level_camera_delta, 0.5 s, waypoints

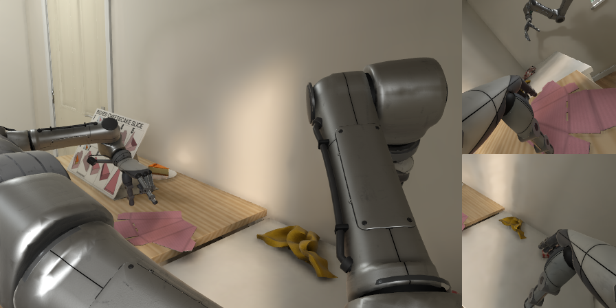R 205 236 517, -21 97 7, 60 8 79, 104, tips 9 -10 133, 25 112 135, 7 113 135, -11 113 131. L -257 464 1056, 28 94 -19, -77 34 54, 74, tips 9 10 133, 16 -112 134, 6 -47 80, -11 -43 71. Base. Camera 527, 2 27 96, 100 -6 0

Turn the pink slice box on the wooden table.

R422582649499514544500t500500500 L500500500500500500499t500500500i500501500m500500500r500500500 B500500500
